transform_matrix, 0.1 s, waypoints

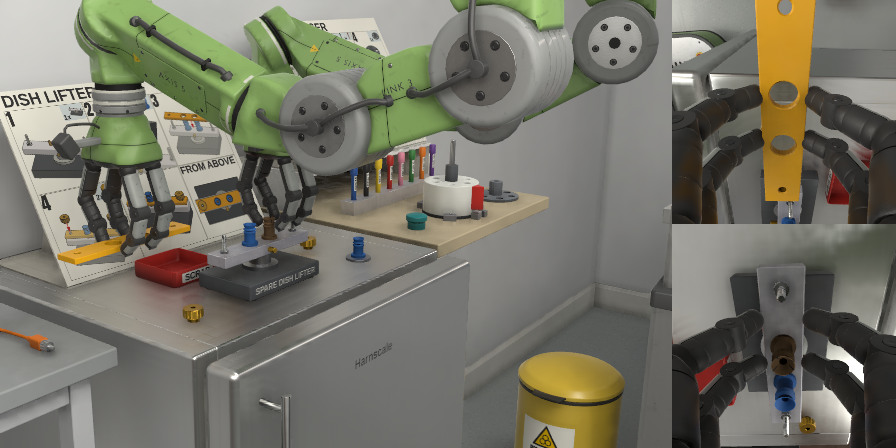R 511 -80 92, 0 0 -100, -100 10 0, 26, tips 18 -21 146, 18 21 147, -18 21 147, -18 -21 147. L 525 206 126, 0 0 -100, 100 -9 0, 26, tips 18 20 146, 18 -21 146, -18 -21 146, -18 21 146. Base. Camera -214 927 422, 51 -82 -27, -85 -53 1
right matrix: -0.099 -0.995 -0.001 0.511 -0.995 0.099 0.003 -0.080 -0.003 0.001 -1.000 0.092; gripper: 0.026; thumb: 0.018 -0.021 0.146; index: 0.018 0.021 0.147; middle: -0.018 0.021 0.147; ring: -0.018 -0.021 0.147
left matrix: 0.092 0.996 0.000 0.525 0.996 -0.092 0.000 0.206 0.000 0.000 -1.000 0.126; gripper: 0.026; thumb: 0.018 0.020 0.146; index: 0.018 -0.021 0.146; middle: -0.018 -0.021 0.146; ring: -0.018 0.021 0.146
base: 0.000 0.000 0.000

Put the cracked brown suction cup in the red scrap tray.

right matrix: -0.099 -0.995 0.000 0.511 -0.995 0.099 0.004 -0.081 -0.004 0.000 -1.000 0.083; ring: -0.018 -0.022 0.147
left matrix: 0.082 0.997 0.001 0.525 0.997 -0.082 0.000 0.206 0.000 0.001 -1.000 0.127; gripper: 0.011; thumb: 0.018 -0.001 0.136; index: 0.018 0.010 0.131; middle: -0.018 0.011 0.131; ring: -0.018 -0.010 0.131
base: 0.000 -0.001 0.000
